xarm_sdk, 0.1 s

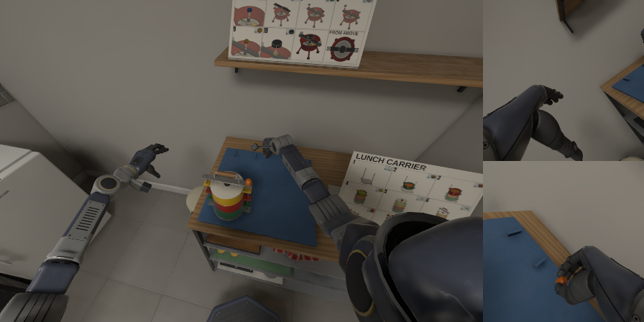R 701 -340 923, 14 -3 -99, 97 -19 14, 11, tips 15 33 124, 22 57 125, 3 61 125, -13 55 122, -27 57 109. L 698 148 1017, 50 -33 -80, -68 43 -60, 96, tips 15 12 123, 21 -106 124, 4 -106 125, -13 -107 122, -28 -104 102. Base. Camera 112 -24 1563, 66 -20 -73, -29 -96 0
right.set_servo_cartesian([700.5, -340.3, 923.2, 171.8, 0.0, 78.7])
right.set_gripper_position(96)
right.move_thumb(15.3, 33.5, 123.7)
right.move_index(21.5, 57.5, 124.9)
right.move_middle(3.3, 61.1, 125.0)
right.move_ring(-12.9, 54.5, 121.7)
right.move_little(-27.0, 56.6, 109.2)
left.set_servo_cartesian([697.8, 148.0, 1017.0, -143.4, -0.2, -122.8])
left.set_gripper_position(850)
left.move_thumb(15.1, 12.0, 123.1)
left.move_index(21.1, -105.7, 124.2)
left.move_middle(4.0, -106.2, 125.3)
left.move_ring(-12.5, -106.9, 121.5)
left.move_little(-28.1, -104.4, 102.2)
base.move(0.0, 0.0, 0.0)

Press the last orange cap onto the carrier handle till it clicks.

right.set_servo_cartesian([700.7, -340.1, 923.1, 171.7, 0.0, 78.7])
right.set_gripper_position(0)
right.move_thumb(16.4, 45.6, 119.6)
right.move_index(20.8, 50.4, 122.3)
right.move_middle(3.9, 55.1, 122.5)
right.move_little(-27.1, 56.5, 109.2)
left.set_servo_cartesian([697.6, 148.0, 1017.1, -143.5, -0.2, -122.8])
left.move_thumb(15.0, 11.9, 123.1)
left.move_index(21.1, -105.6, 124.2)
left.move_middle(3.9, -106.2, 125.3)
base.move(0.1, 0.0, 0.0)
